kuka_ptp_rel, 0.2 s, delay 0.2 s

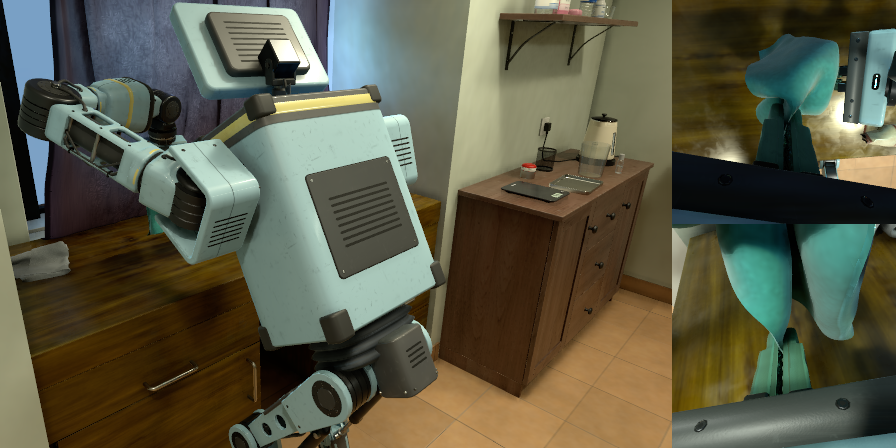R joints 103 30 -90 95 111 -32 -44, 520 54 858, 4 85 -52, 100 -4 0, 2. L joints 147 28 -104 108 102 -77 61, 497 86 995, 20 -5 -98, -28 -96 0, 4. Torso joints 366. Base. Camera -731 745 1399, 63 -69 -36, -73 -69 4

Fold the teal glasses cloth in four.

R: PTP_REL {A1 1.77, A2 4.00, A3 0.02, A4 2.89, A5 0.81, A6 -1.61, A7 0.43}
R: GRIP(0.0)
L: PTP_REL {A1 -0.29, A2 0.48, A3 0.30, A4 0.20, A5 0.00, A6 0.13, A7 -2.79}
L: GRIP(0.0)
